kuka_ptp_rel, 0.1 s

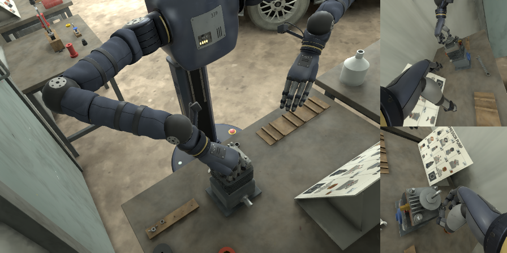R joints 104 64 -114 109 94 -41 -2, 523 -234 204, 0 1 -100, 71 71 0, 6, tips 20 32 105, 18 62 109, 6 45 70, -10 41 62, -22 41 56. L joints 85 57 -87 126 83 -43 9, 440 75 248, 3 -19 -98, -47 87 -18, 96, tips 15 14 122, 21 -109 123, 4 -109 124, -13 -109 121, -28 -107 100. Torso joints 693. Base. Camera 896 -456 894, -63 25 -74, 52 84 -16

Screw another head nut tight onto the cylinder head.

R: GRIP(4.5)
R: SET_thumb({thumb_x -3.9, thumb_y 1.0, thumb_z -0.3})
R: SET_index({index_x 4.1, index_y -1.4, index_z -0.5})
